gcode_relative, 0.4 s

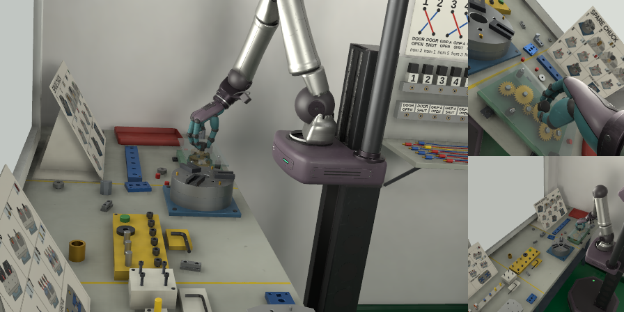R 343 -169 85, 1 0 -100, 97 23 1, 19, tips 15 27 124, 24 61 125, 6 62 125, -10 43 56, -22 42 51. Base. Camera 741 1627 631, -26 -92 -30, -97 23 11

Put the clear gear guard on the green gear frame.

G91 G1 X0.1 Y-0.3 Z-3.8 A0.0 B0.0 C0.0 S4.8
